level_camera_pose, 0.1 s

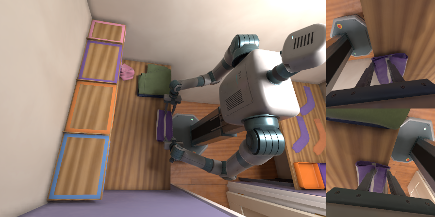R 256 1171 408, -1 88 -47, 100 0 -1, 48. L 255 1172 198, 0 88 47, -100 0 1, 49. Base. Camera 1202, 16 92 35, 98 -17 0
R564793352499588453600500499048 L564793299500588547400500501049 B500500500

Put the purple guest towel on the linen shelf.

R564792352499588453600501499053 L564793300500588547400499501054
